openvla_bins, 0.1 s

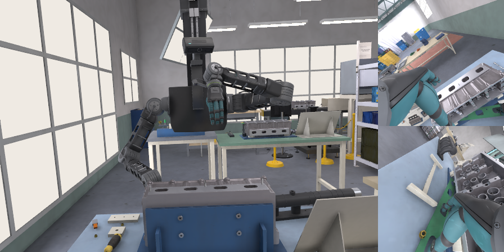R -79 433 1149, -5 97 -24, 95 -3 -31, 59, tips 15 -4 124, 15 97 125, 6 44 74, -10 40 66. L 98 -23 1070, 5 99 12, 1 -12 99, 96, tips 15 12 123, 21 -106 124, 4 -106 125, -13 -107 122. Base. Camera 583, -5 -99 -12

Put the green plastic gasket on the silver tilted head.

128 129 128 128 128 128 139 128 130 128 128 126 128 128 128 128 128 128 128 128 128 128 128 128 128 255 128 128 128 128 128 128 128 128 128 128 128 128 128 128 128
